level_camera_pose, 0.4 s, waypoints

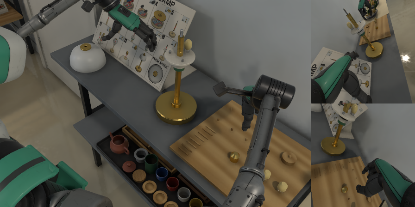R 240 626 572, 0 100 0, 17 0 99, 24, tips 15 20 124, 15 74 126, 6 43 74, -10 40 66, -21 39 59. L -85 617 882, -3 100 -2, -96 -3 29, 96, tips 15 36 106, 21 -130 107, 4 -130 108, -12 -130 105, -30 -123 86. Base. Camera 770, 1 71 71, 100 -1 0
R560656393500600500517500599024t500500500i500500500m500500500r500500500l500500500 L479654471497600498404497529096t500500500i500500500m500500500r500500500l500500500 B500500500

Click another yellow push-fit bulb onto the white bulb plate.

R577678370500600500542500591024m500500499l499500500 Li500499500m500500499r500499500l499498497
